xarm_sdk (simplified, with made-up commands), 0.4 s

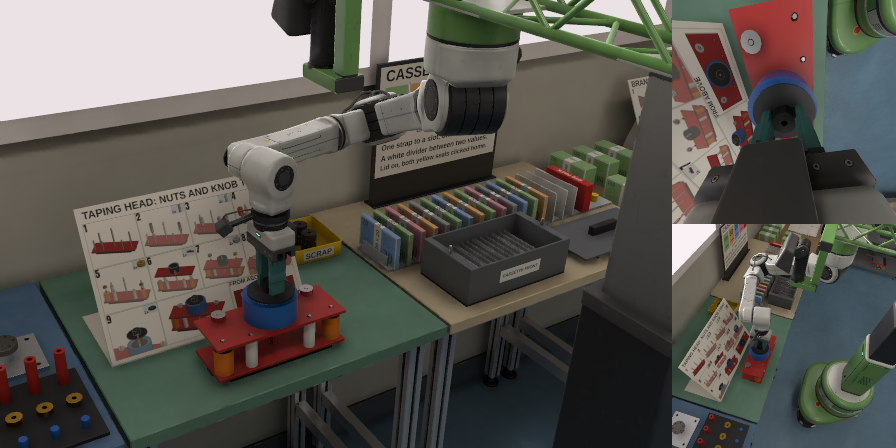R 549 231 156, 0 0 -100, -100 -3 0, 32. Base. Camera -572 830 931, 74 -49 -46, -54 -84 4
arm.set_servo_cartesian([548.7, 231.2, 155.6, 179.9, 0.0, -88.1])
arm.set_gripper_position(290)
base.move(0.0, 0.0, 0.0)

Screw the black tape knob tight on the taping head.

arm.set_servo_cartesian([549.0, 230.1, 155.2, 179.9, 0.0, -142.2])
arm.set_gripper_position(3)
base.move(0.0, -0.1, 0.0)
